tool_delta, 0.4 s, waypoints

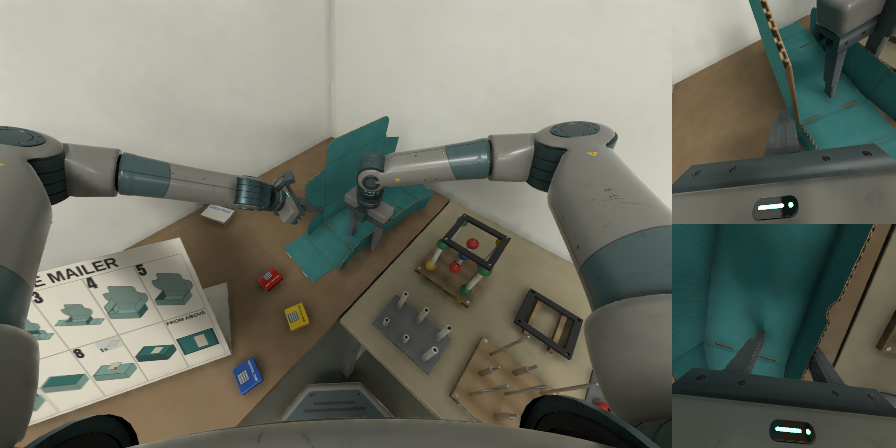R 87 613 454, 0 100 1, 76 0 -65, 71. L -51 567 538, 62 66 43, 47 13 -87, 0. Base. Head -2 50. Camera 628, 0 77 64, 100 0 0

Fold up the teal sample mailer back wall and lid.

R497502506498499499501 L505519505501495504500 B500500500
